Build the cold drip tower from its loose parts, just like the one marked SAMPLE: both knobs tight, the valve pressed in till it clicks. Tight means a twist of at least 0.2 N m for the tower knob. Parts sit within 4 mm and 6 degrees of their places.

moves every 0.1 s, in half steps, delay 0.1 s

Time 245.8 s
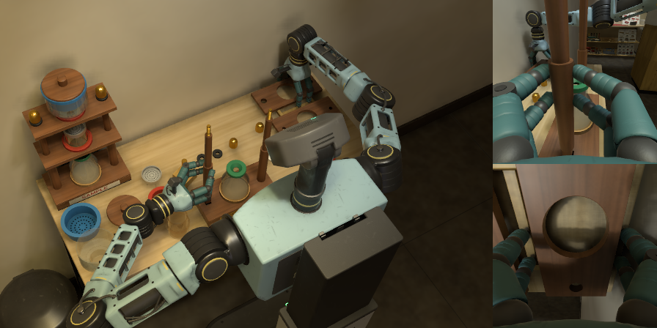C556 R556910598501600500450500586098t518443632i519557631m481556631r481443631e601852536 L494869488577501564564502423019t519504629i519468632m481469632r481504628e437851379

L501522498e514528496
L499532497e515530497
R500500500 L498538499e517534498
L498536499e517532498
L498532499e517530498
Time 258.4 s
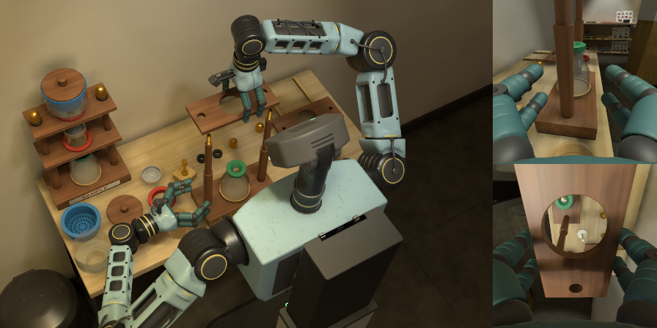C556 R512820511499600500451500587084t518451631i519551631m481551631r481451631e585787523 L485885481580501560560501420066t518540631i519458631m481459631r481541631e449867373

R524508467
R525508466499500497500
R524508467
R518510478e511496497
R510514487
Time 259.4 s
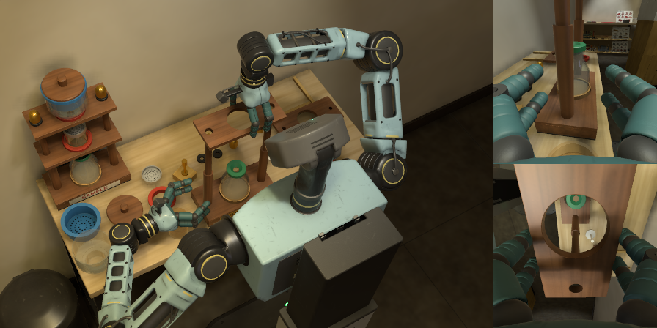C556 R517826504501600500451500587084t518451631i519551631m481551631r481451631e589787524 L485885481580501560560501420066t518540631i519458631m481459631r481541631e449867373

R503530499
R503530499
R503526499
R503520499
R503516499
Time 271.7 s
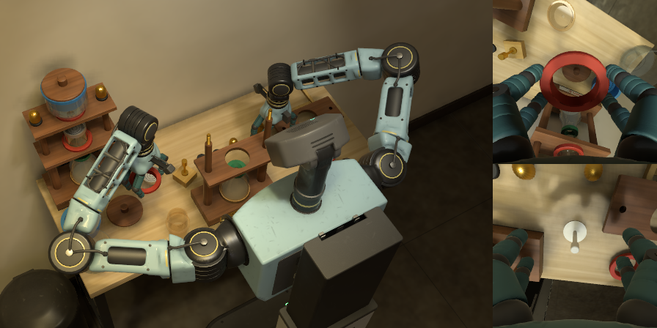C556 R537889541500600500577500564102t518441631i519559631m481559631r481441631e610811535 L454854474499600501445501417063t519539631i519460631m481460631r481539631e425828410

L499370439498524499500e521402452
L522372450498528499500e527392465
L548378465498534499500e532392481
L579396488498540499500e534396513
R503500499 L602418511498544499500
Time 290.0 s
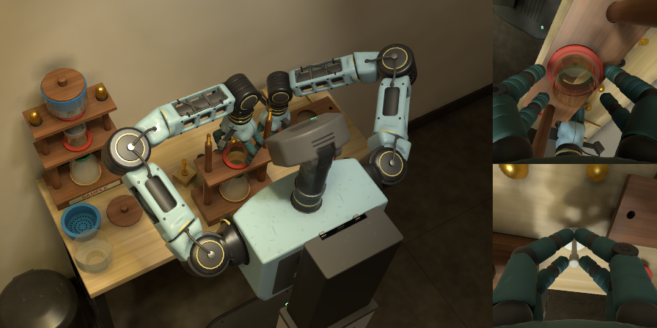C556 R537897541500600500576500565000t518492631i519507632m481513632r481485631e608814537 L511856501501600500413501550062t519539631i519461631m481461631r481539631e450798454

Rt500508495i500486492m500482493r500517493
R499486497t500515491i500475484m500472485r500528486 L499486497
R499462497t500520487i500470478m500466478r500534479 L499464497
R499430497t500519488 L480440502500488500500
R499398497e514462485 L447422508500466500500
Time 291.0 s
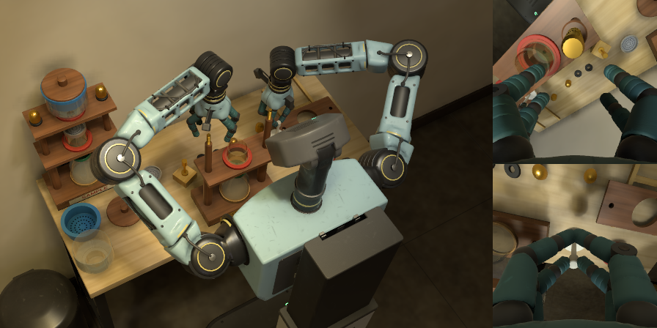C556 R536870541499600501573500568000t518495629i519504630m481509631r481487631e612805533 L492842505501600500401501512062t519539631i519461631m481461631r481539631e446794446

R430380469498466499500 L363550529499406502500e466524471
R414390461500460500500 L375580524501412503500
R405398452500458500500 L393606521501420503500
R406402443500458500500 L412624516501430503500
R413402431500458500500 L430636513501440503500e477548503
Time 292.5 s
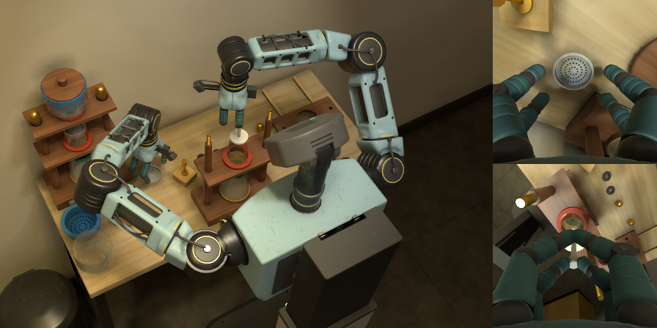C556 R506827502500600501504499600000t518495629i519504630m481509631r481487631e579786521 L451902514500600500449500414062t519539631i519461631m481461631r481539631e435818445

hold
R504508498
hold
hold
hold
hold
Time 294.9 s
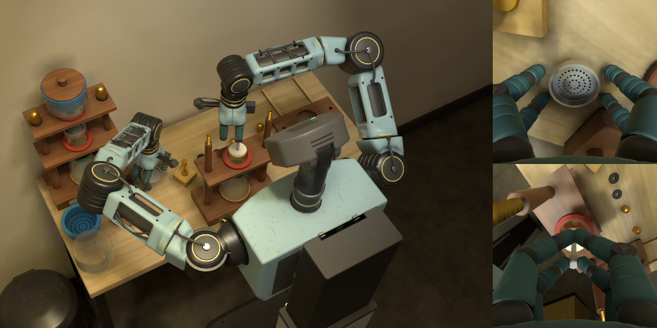C556 R506842501500600500500500600000t518495629i519504630m481509631r481487631e579790524 L452911515500600500450500413062t519539631i519461631m481461631r481539631e435823447

R503564499e496518511
R503552499e498514508
R503538499
R504526498
R504518498
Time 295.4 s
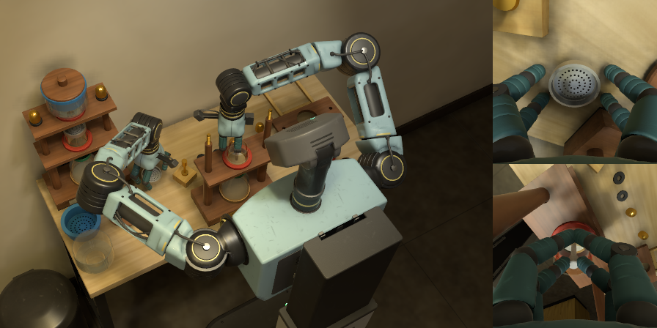C556 R506853501500600500500500600000t518495629i519504630m481509631r481487631e578793526 L452911515500600500450500413062t519539631i519461631m481461631r481539631e435823447

hold
hold
hold
hold
R501500498m500468479r500532480 Lt500494500i500506500m500506500r500494500
Rt500512493i500480486m500476485r500525486 Lt500488500i500512500m500512500r500488500
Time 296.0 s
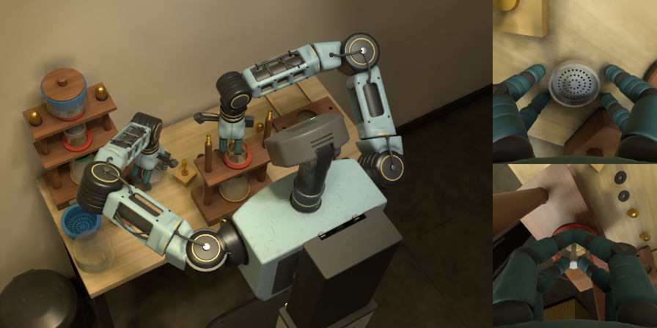C556 R506854501499600500500500600000t518495629i519504630m481509631r481487631e578794527 L452911515500600500450500413062t519539631i519461631m481461631r481539631e435823447

Rt500499499i500497497m500493496r500510496 Lt500489500i500512500m500512500r500488500
Rt500491502i500510501m500505500r500498500 Lt500496499i500507499m500507499r500493499
Rt500490502i500512502m500507500r500496500 Lt500490498i500516497m500516497r500484497
Rm500507500 Lt500483495i500525492m500526492r500475492
R503500499m500507501r500495501 Lt500482495i500526491m500527491r500473491
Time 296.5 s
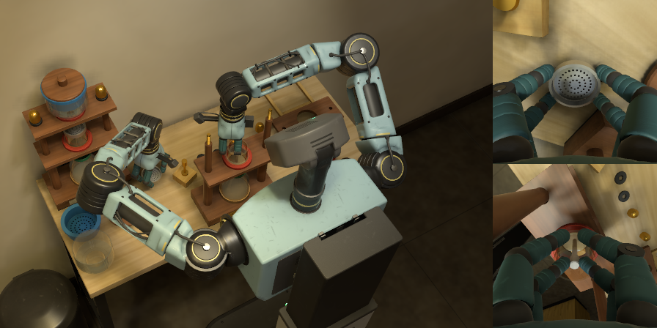C556 R506854501500600500500500600011t518486631i519513631m481512630r481487630e578794527 L452911515500600500450500413041t519528631i519471631m481471631r481529631e435823447

Rm500507501
Ri500501500r500494502
Rm500507502r500493502
Rm500508502 L503494499
Rr500492502 L503474499e501486498
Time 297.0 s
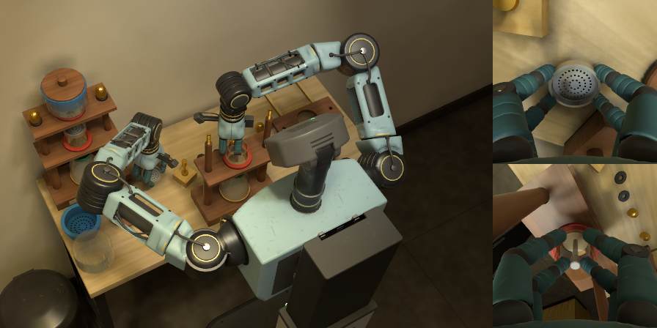C556 R506854501500600500500500600016t518484631i519516631m481514630r481487630e578794527 L452911515500600500450500413039t519527630i519472630m481472631r481528630e435823447

R503498499m500509503 L503448499e500474493
R503480499r500491502 L503414499e499458486
R505454503m500510503r500490503 L500384500e499448478
R515420514500496500500 L503366499500502500500e501444478
R527392525500494500500m500505501r500497501 L503356499500506500500e503444479
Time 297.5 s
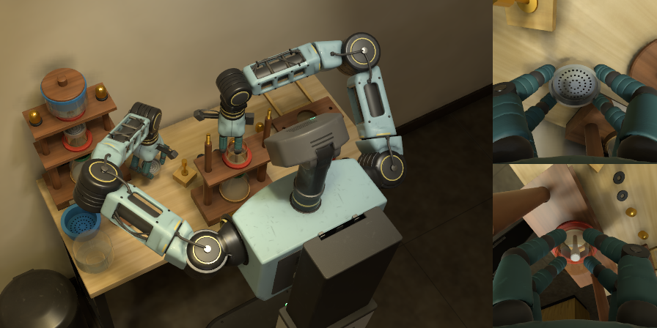C556 R506851502500600500500500600016t518484631i519516631m481520632r481480632e578793526 L452898515500600500450500413039t519527630i519472630m481472631r481528630e434817445

R535374535500490500500m500496499r500504499 L503352499e507448481
R540366542500490500500m500494499 L503352499498508499500e509450484
R544362547500488500500r500505499 L503352499498508499500e513452489
R549364552501488498500 L504352500498508499500e517452494
R560380560501486498500 L511354504499510502500e524452502
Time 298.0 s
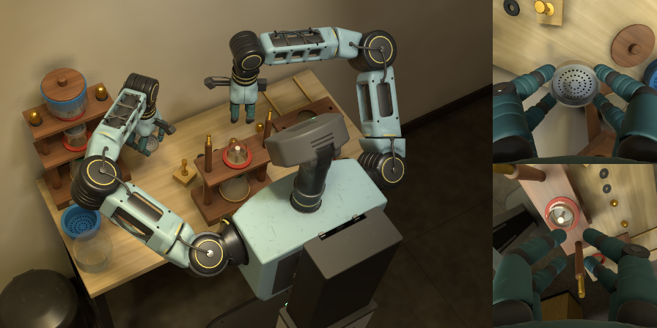C556 R512826509499600500494500600017t518484631i519516631m481518632r481483632e586788524 L452870515500600501447501415039t519527630i519472630m481472630r481528630e435807440

R569404573501484498500 L523356511499510502500e533452515
R579456583501482498500 L543364525500512500500e544454532
R585512589501480498500e575522518 L561378538498514499500e556458551
R581564584499480497500e583536525 L583406553498518499500e567466567
R573596577501482498500e582548527 L602432564500520500500e578476580
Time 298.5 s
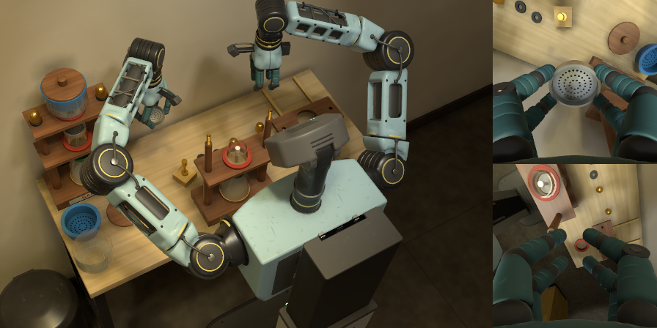C556 R526815524499600500482500598017t518484631i519516631m481517632r481484631e596788525 L458843519500600500441500420039t519527630i519472630m481472630r481528630e442798443

R565614568501484498500e576560528 L616460568500522500500e583488583
R560622563500484500500e571566525 L625480564500522500500e585496580
R557624561500486500500e566568522 L634492541502524501500e575496562
R556626558500486500500e562568517 L636498512502524501500e560492540
R556626558500486500500e557566513 L631498470503526499500e531484511
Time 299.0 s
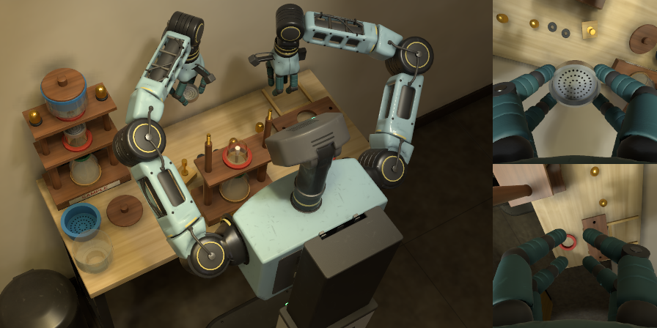C556 R538837538499600499472500596017t518484631i519516631m481517632r481484631e611798530 L481837531500600499429499429039t519527630i519472630m481472630r481528630e457794458

R556624556501486498500 L617498434501524498500e505478487
R555624557501486498500 L600500403501524498500e484476468
R555624557501486498500 L585504385501524498500e473476459
R555626560500488500500 L576514378498522499500e470480457
R555624560502488501500 L568526380498522499500e471486462
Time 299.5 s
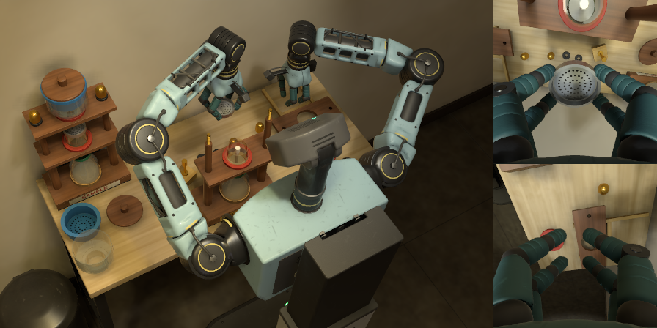C556 R549862550500600499463501593017t518484631i519516631m481517632r481484631e622811532 L502837517499600501419500442039t519527630i519472630m481472630r481528630e459790455

R555626560502488501500 L553546401498516499500e476498474
R555624560503486499500 L537558429498512499500e480508486
R555624560503486499500 L519548456e488510497
R555622560503486499500 L507530476t499485496i501525492m501526491r501474491
R550612553503488499500
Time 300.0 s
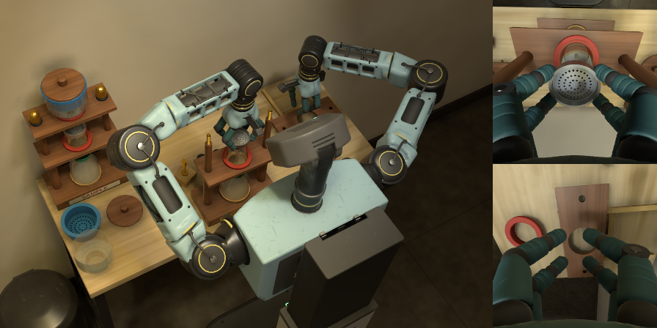C556 R559887562500600499455501589017t518484631i519516631m481517632r481484631e628821531 L511846502499600501414500450039t520527630i519472630m481472630r481528630e455789450

R544594544503490499500
R530562529 L500500496i501525492m501526491r501474491
Li501525492m501526491r501474491
Li501525492m501526491r501474491
Li501525492m501526491r501474491
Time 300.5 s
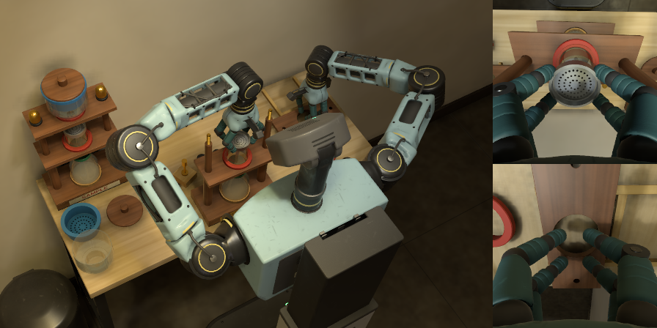C556 R566902569500600499450501587017t518484631i519516631m481517632r481484631e629826531 L511847501500600500413500450039t519527630i519472630m481472630r481528630e454789450

Li501525492m501526491r501474491
Li501525492m501526491r501474491
Li501525492m501526491r501474491
Li501525492m501526491r501474491
R497498498 L498500496i502525492m502526491r502474491
R495498497 Li502525492m502526491r502474491
Li502525492m502526491r502474491
Li502525492m502526491r502474491
L498498496i502525492m502526491r502474491
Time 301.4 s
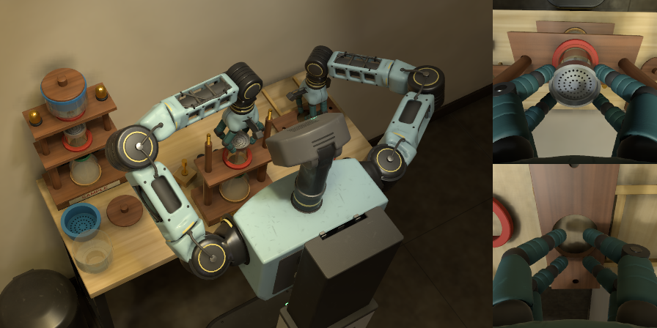C556 R566902569500600500450500587017t518484631i519516631m481517632r481484631e629826531 L511847501500600500413500450039t519527630i519472630m481472630r481528630e454789450

Li502525492m502526491r502474491
Li502525492m502526491r502474491
Li502525492m502526491r502474491
Rt500489500i500512500m500511500r500488500 L499502497i502525492m502526491r502474491
Rt500477500i500524500m500523500r500476500 L499506495i502525492m502526491r502474491
R499506497t500467500i500533500m500533500r500467500 L499512495i502525492m502526491r502474491
R499522497t500468499i500533499m500533499r500467499 L499516495503500499500i502525492m502526491r502474491
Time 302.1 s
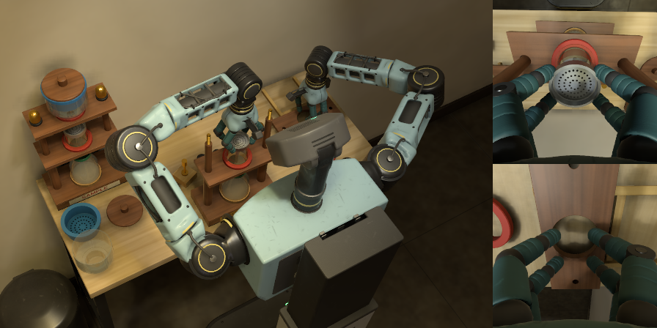C556 R566902569500600500450500587028t518478631i519522631m481522632r481478632e629826531 L511847501500600500413500450039t519527630i519472630m481472630r481528630e454789450

R499536497t500479499i500523499 L499520497i502525492m502526491r502474491
R499546497 L499524497i502525492m502526491r502474491
R501542498 L499520497i502525492m502526491r502474491
Li502525492m502526491r502474491
L499506497i502525492m502526491r502474491
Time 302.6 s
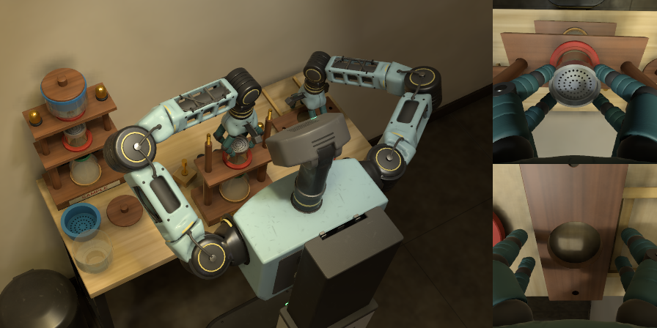C556 R566908569500600499450501587101t518441631i519558631m481558631r481442631e628828532 L511851501500600501413500450039t519527630i519472630m481472630r481528630e453791451

Li502525492m502526491r502474491
Li502525492m502526491r502474491
Li502525492m502526491r502474491
Li502525492m502526491r502474491
Rt500512500i500488500m500488500r500511500 Lt499492499i501513497m501514497r501487497
Rt500509501i500487502m500487502r500513502 Lt500500501i500501500m500499500r500501500
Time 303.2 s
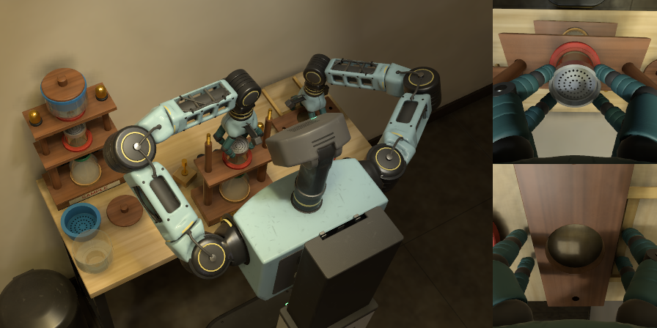C556 R566910569500600500450500587102t518441631i519559631m481559631r481442631e627829532 L511852501500600501413500450039t519527630i519472630m481472630r481528630e453791451

Rt500503500i500497500m500497500r500504500 Lt500502500i500498500m500498500r500502500
Rt500502500i500498500m500497500r500503500 Lt500504500i500496500m500496500r500504500
Rt500517500i500476500m500476500r500524500 Lt500510500i500490500m500490500r500510500
Rt500531498i500455494m500455494r500545494 Lt499512500i500488500m500489500r500511500
Rt500537495i500446488m500446488r500554488 Lt499508500i500492500m500492500r500508500
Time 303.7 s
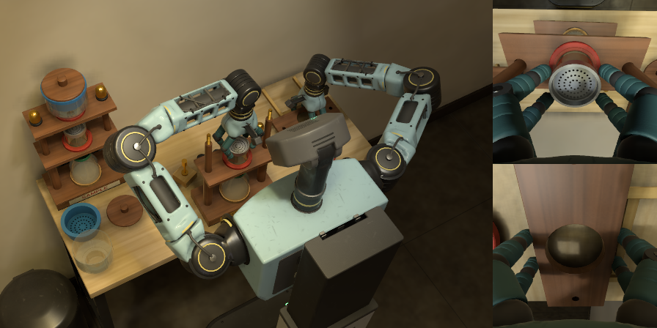C556 R566910569500600500450500587085t518450631i519551632m481551632r481450631e627829532 L511852501500600501413500450049t519533631i519467631m481467631r481533631e453791451

R499498497t500534496i500449489m500449489r500550489 Lt499503500i500497500m500497500r500503500
Rt500531497i500453491m500452491r500546491
Rt500528498i500456493m500456493r500542493
Rt500525499i500460495m500459495r500539495
Rt500524499i500462496m500462496r500537496
Rt500523499i500463496m500463496r500535496 L499488497
Ri500464497m500464497r500534497 L499468497
R499486497t500522500i500465497 L495436497500496500500e510480487
R499464497m500465497r500533497 L489404498500490500500e514470480
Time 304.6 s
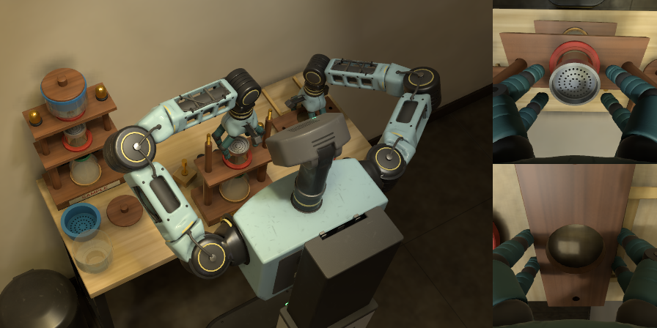C556 R566910569500600500450500587083t518451631i519551632m481551632r481451632e627829532 L511850501500600501413500450064t518540631i519460631m481460631r481540631e453791451

R499432497 L483378502500482500500e517464475
R499400497t500523499i500463496m500463496r500535496 L480364502500478500500e522462478
R495378493 L472360500500474500500e522464478
R487366486 L461362496500472500500e521466475
R477366475500500500500 L447386488500466500500e508474470
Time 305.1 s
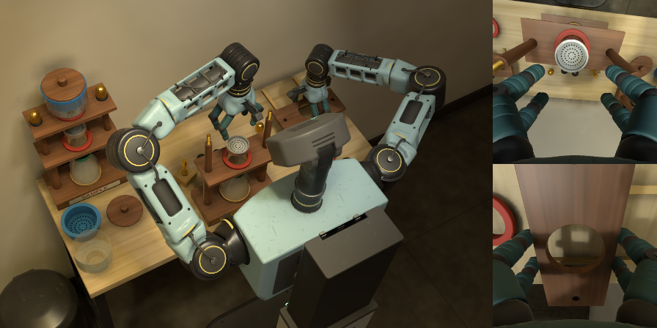C556 R566897569500600500450500587083t518451631i519550632m481550632r481451632e630825530 L508828502500600501419500441064t518540631i519460631m481460631r481540631e456784446

R463370460 L433424480500460500500e490484462
R451376448 L420472470500454500500e467498453
R444380442 L413516463500450500500e449512445
R441382438 L409552458500450500500e438524440
R441384435 L408576456497452501500e433534436
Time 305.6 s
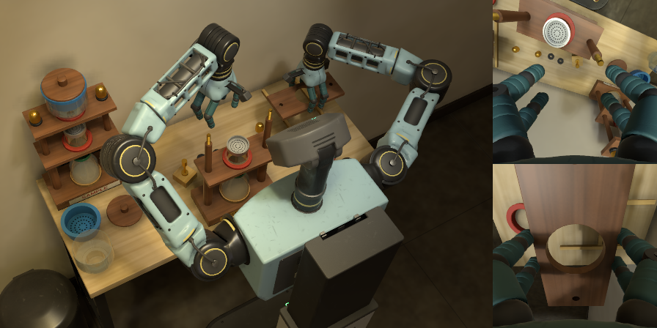C556 R559873562499600500450499587083t518451631i519550632m481550632r481451632e629819530 L495815499500600501438501422064t518540631i519460631m481460631r481540631e452782438

R439384434 L406592455497454501500e432542435
R439386434 L405600456497454501500e436550435
R439386434 L403602460500456500500e441554435
R439386434 L403604464500456500500e446558438
R440386432 L401602468500456500500e453558442
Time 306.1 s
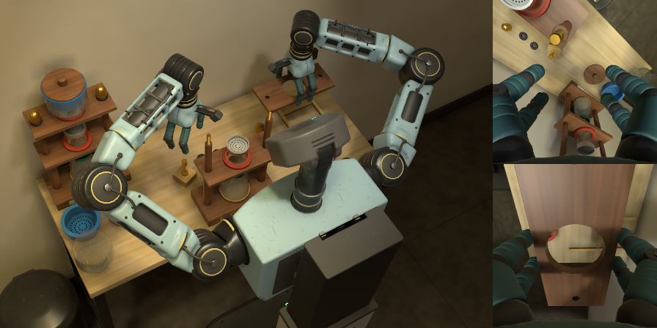C556 R547851550500600500450499587083t518451631i519550632m481550632r481451632e621809531 L477832491500600501466501406064t518540631i519460631m481460631r481540631e439790425

R439386434 L401602472499454502500
R439386434 L400602477499454502500
R439388434 L398602480499454502500
R436392430i500464497m500464497r500534497 L402598482499454502500
R434400427e419440471 L408590483499452502500
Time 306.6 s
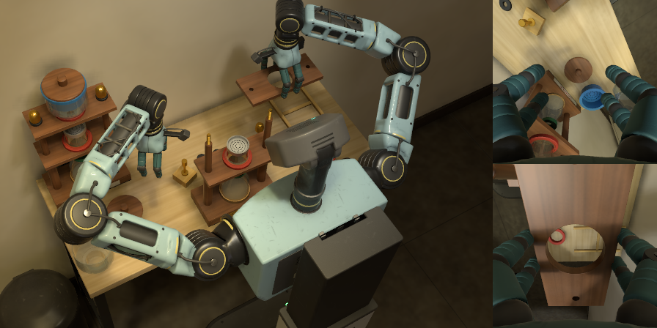C556 R535828538500600500450500587083t518451631i519550632m481550632r481451632e608797530 L457852486500600500496500400064t518540631i519460631m481460631r481540631e431801414

R427416418e418442466 L417580479499450502500
R420436411 L426570473499450502500
R415466404 L443550462501452503500
R411500402501502503500 L467522449501456503500
R416528409 L490502450502466501500
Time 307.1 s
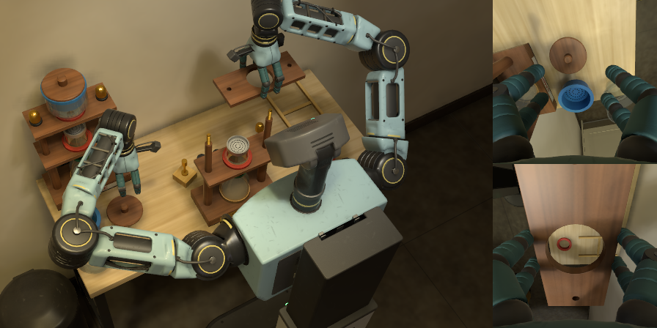C556 R520813523500600500450500587083t518451631i519550632m481551632r481451632e591787524 L441868482501600500528500404064t518540631i519460631m481460631r481540631e428811406

R430546422
R452544444499500502500e456500488
R473530468
L504498498
hold
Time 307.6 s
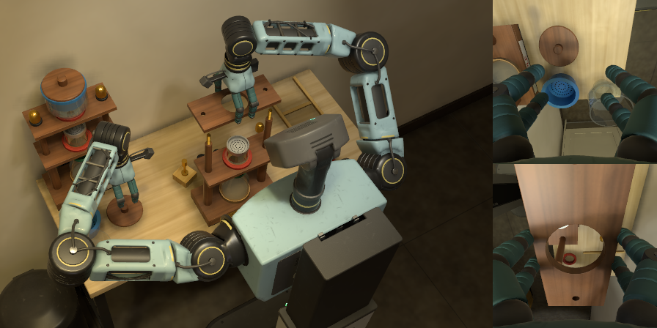C556 R507819509500600501451500587083t518451631i519550632m481551632r481451632e580785521 L439869476500600501542501409064t518540631i519460631m481460631r481540631e427815400

hold
hold
hold
hold
R504500500
R506500501 L504496500
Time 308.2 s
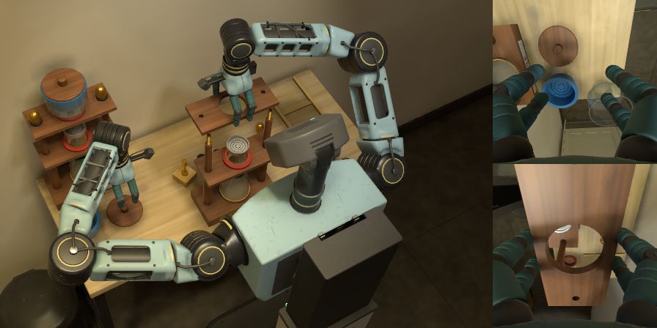C556 R506820508500600500451500587083t518451631i519550632m481551632r481451632e579785521 L439869475500600501542500409064t518540631i519460631m481460631r481540631e427815399

R509500501
hold
hold
hold
hold
R509502489
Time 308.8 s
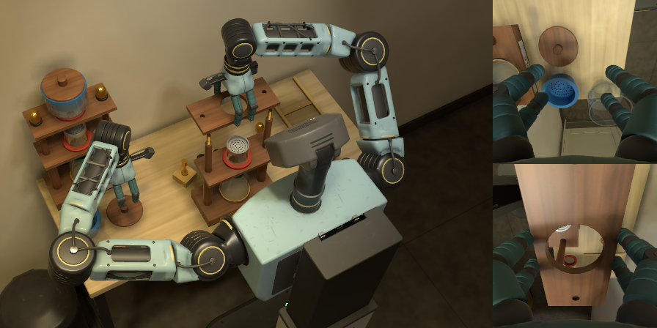C556 R507820508499600500451500587083t518451631i519550632m481551632r481451632e580786521 L439868476500600501542500409064t518540631i519460631m481460631r481540631e427815400

R514504480
R519506472501500498500
R520504470
R521506468
R520506470
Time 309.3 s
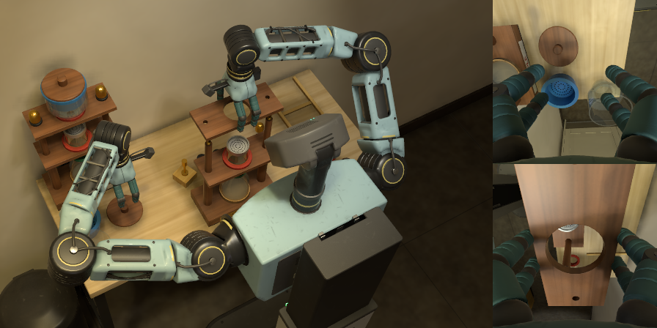C556 R509821504500600501451500587083t518451631i519550632m481551632r481451632e581785521 L440868476500600501542500409064t518540631i519460631m481460631r481540631e427815400

R516510477
R511512485498500499500
R507516492
R504518498
R503518499
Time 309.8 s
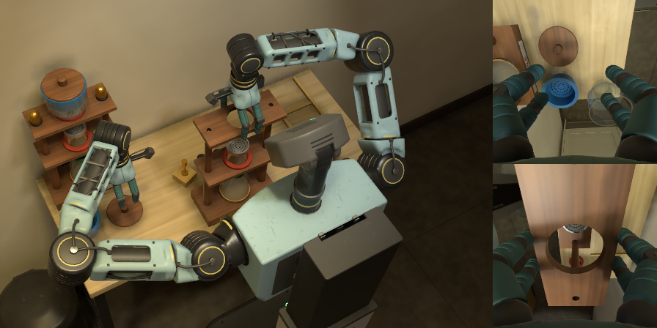C556 R511824501501600500451500587083t518451631i519550632m481551632r481451632e583785522 L439868476500600501542500409064t518540631i519460631m481460631r481540631e427815400

R503520499
R503524499
R503530499
R503534499
R503534499e503506506
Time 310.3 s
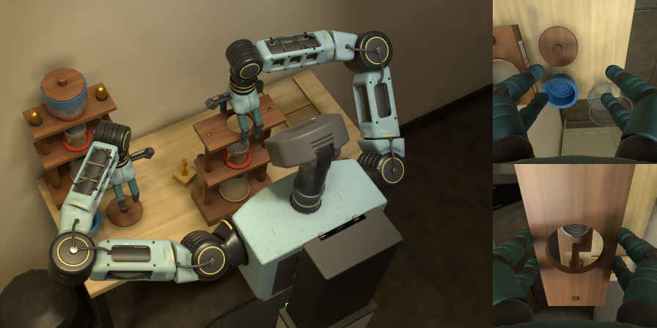C556 R511828501501600500451500587083t518451631i519550632m481551632r481451632e583787523 L439868476500600501542500409064t518540631i519460631m481460631r481540631e427815400

R504530500
R505524499
R504516498
hold
R503502499
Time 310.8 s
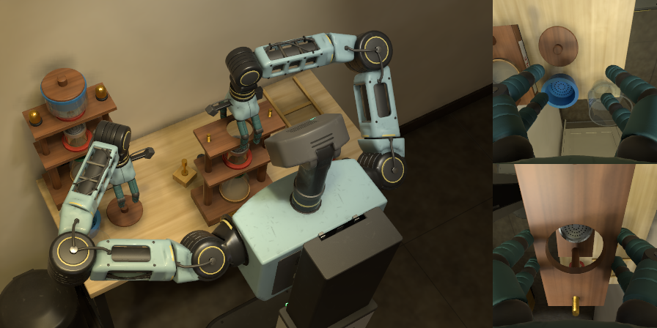C556 R511834501501600500451500587083t518451631i519550632m481551632r481451632e583788524 L440868476500600501542500409064t518540631i519460631m481460631r481540631e427815400

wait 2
Rt500521500i500468499m500465497r500532497
R503500499t500510502i500480501m500480501r500520501
Rt500497503i500497503m500497503r500501503
Rt500487501i500507501m500511501r500491501
R503502499t500487500i500514499m500512500r500486499
Rt500489498i500513498m500513498r500487498
Ri500510498m500508498
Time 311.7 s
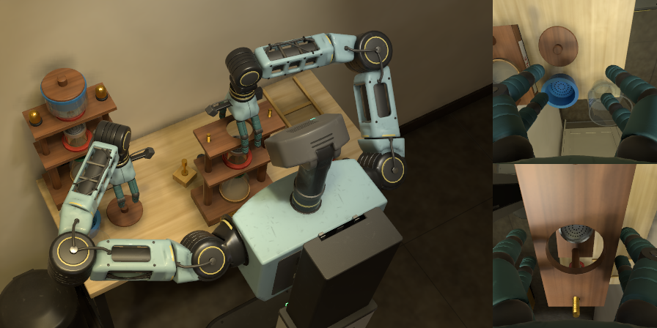C556 R511834501501600500451500587105t518438632i519559633m481560633r481440633e583788524 L439868476500600501542500409064t518540631i519460631m481460631r481540631e427815400

hold
hold
hold
R503476499
R501452505
R492428530500502500500
